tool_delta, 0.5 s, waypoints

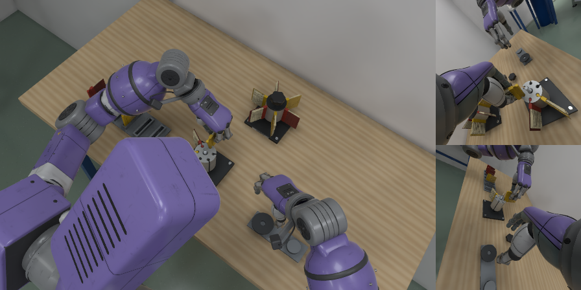R 147 850 298, -1 100 2, -38 -2 92, 73, tips 15 3 125, 24 91 126, 6 91 125, -10 40 66. L 23 870 496, 12 99 7, -81 6 58, 2, tips 15 -37 124, 24 -53 125, 7 -54 125, -10 -43 56. Base. Camera 1852, 3 88 47, 100 -3 0

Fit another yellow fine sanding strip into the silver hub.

R500500500500500500501t500500500i500500499m500501500r500500500 L493501526498526498498t501488496i498505497m499505497r500500500 B500500500
